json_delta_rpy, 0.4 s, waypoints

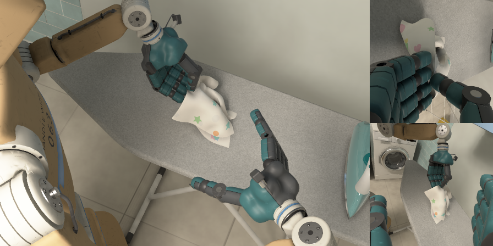R 460 -152 1205, -14 93 -34, 90 26 34, 156, tips 0 -96 181, 43 93 184, 14 93 184, -14 93 184, -43 93 184. L 497 178 1017, 39 -40 -83, 58 -59 56, 0, tips 0 11 178, 43 -10 183, 14 -10 183, -14 -10 183, -43 -10 183. Camera 113 -587 2240, 23 46 -86, 92 -38 5

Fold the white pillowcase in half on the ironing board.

{"right": {"position": {"x": -0.3, "y": 0.3, "z": 0.1}, "thumb": {"thumb_x": 0.0, "thumb_y": 0.1, "thumb_z": 0.0}, "index": {"index_x": 0.0, "index_y": -0.1, "index_z": 0.0}, "middle": {"middle_x": 0.0, "middle_y": -0.1, "middle_z": 0.0}, "ring": {"ring_x": 0.0, "ring_y": -0.1, "ring_z": 0.1}, "little": {"little_x": 0.0, "little_y": -0.1, "little_z": 0.0}}, "left": {"position": {"x": -32.5, "y": 33.5, "z": -35.4}, "rotation": {"roll": 0.4, "pitch": 0.6, "yaw": 0.0}, "thumb": {"thumb_x": 0.0, "thumb_y": -4.4, "thumb_z": -1.5}, "index": {"index_x": 0.0, "index_y": 3.0, "index_z": -1.0}, "middle": {"middle_x": 0.0, "middle_y": 2.9, "middle_z": -1.0}, "ring": {"ring_x": 0.0, "ring_y": 3.0, "ring_z": -1.0}, "little": {"little_x": 0.0, "little_y": 3.0, "little_z": -1.0}}}
